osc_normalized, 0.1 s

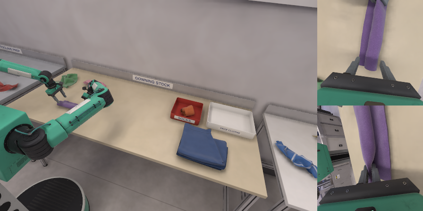R 577 -61 29, -69 22 -69, 70 -2 -71, 11. L 582 127 68, 14 -20 -97, -99 3 -15, 62. Base. Camera -236 -860 901, 76 18 -62, 29 -96 7

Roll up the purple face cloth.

[0.009, -0.003, -0.004, 0.006, 0.073, -0.013, 0.87, -0.012, -0.001, -0.009, -0.001, -0.022, 0.000, -0.12, 0.000, 0.000, 0.000]
